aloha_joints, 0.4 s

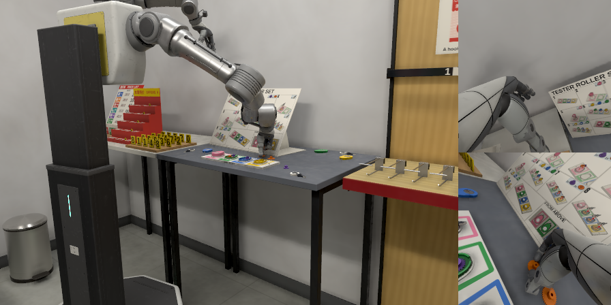R joints 1 61 -32 104 50 -33 16, 512 -427 858, -3 12 -99, 95 30 0, 10, tips 17 32 122, 18 70 124, 7 47 78, -11 44 69. L joints 114 37 -89 78 -95 72 -112, 675 -41 1347, 0 0 -100, -100 0 0, 104, tips 9 10 133, 25 -112 135, 7 -113 135, -11 -113 131. Torso joints 892. Base. Camera -953 -1142 1196, 84 51 -19, 51 -86 -3
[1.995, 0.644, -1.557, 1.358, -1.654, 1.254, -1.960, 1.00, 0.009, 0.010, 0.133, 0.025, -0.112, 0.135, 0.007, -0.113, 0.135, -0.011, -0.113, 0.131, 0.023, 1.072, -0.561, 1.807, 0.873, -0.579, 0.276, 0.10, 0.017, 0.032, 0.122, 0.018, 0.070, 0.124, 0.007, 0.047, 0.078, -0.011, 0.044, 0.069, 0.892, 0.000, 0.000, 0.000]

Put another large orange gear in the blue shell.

[1.995, 0.644, -1.557, 1.358, -1.654, 1.254, -1.960, 1.00, 0.009, 0.010, 0.133, 0.025, -0.112, 0.135, 0.007, -0.113, 0.135, -0.011, -0.113, 0.131, 0.017, 1.108, -0.539, 1.859, 0.880, -0.606, 0.305, 0.00, 0.018, 0.041, 0.120, 0.019, 0.062, 0.121, 0.007, 0.047, 0.073, -0.011, 0.044, 0.066, 0.892, 0.000, 0.000, 0.000]
